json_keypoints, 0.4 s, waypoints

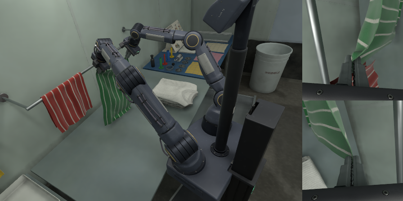R 693 -104 1277, 60 -1 -80, 80 0 60, 2. L 695 124 1277, 60 0 -80, -80 0 -60, 3. Base. Camera -217 599 1772, 57 -54 -61, -74 -66 -11
{"right": {"points": [620.5, -103.4, 1372.5, 684.4, -104.0, 1270.4, 701.8, -104.0, 1283.5]}, "left": {"points": [622.4, 124.1, 1372.4, 685.5, 124.2, 1269.7, 703.6, 124.1, 1283.3]}, "base": [0.0, 0.0, 0.000]}

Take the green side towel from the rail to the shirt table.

{"right": {"points": [511.6, -106.3, 1284.1, 557.2, -106.1, 1172.6, 575.3, -106.2, 1181.9]}, "left": {"points": [515.1, 124.8, 1285.5, 559.4, 124.2, 1173.5, 577.3, 124.2, 1182.4]}, "base": [0.1, 0.0, 0.000]}
